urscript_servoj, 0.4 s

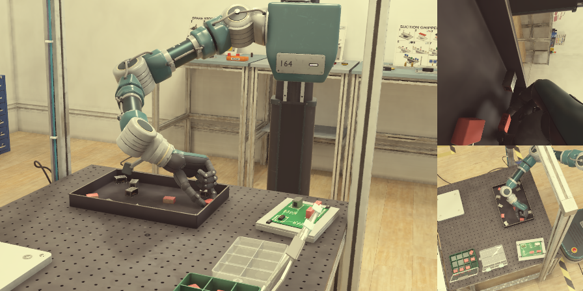R joints 44 55 -63 81 124 -77 -160, 470 -166 759, 33 63 -70, -89 46 0, 15, tips 15 26 124, 15 67 126, 6 44 74, -10 40 66, -21 39 60. Torso joints 648. Base. Camera 1631 69 1205, -95 -17 -26, -19 98 3
servoj([0.7655, 0.9536, -1.0996, 1.4200, 2.1722, -1.3494, -2.7946])
rq_move(216)
set_thumb([0.015, 0.026, 0.124])
set_index([0.015, 0.067, 0.126])
set_middle([0.006, 0.044, 0.074])
set_ring([-0.010, 0.040, 0.066])
set_little([-0.021, 0.039, 0.060])
set_torso([0.648])
set_base([0.000, 0.000, 0.0000])

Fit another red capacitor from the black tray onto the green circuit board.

rq_move(255)
set_thumb([0.017, 0.048, 0.117])
set_index([0.019, 0.043, 0.118])
set_middle([0.006, 0.044, 0.071])
set_ring([-0.010, 0.040, 0.064])
set_little([-0.021, 0.039, 0.058])
set_base([0.000, 0.000, -0.0002])
